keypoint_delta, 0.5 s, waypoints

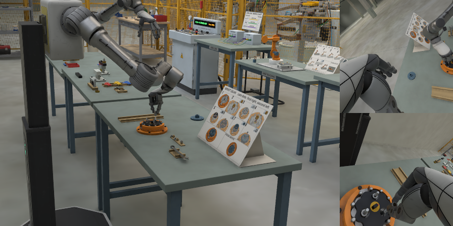R -67 640 2235, -2 100 1, -79 -2 61, 2, tips 16 36 135, 17 61 136, 7 48 70, -11 45 62. L -129 277 2575, 0 100 0, -89 0 46, 104, tips 9 10 133, 25 -112 135, 6 -113 135, -11 -113 131. Base. Camera 743, 0 28 96, 100 -2 0

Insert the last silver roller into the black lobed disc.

R499504501497499503504499498t501509497i501491497m500500500r500500500 L500500499 B500500500
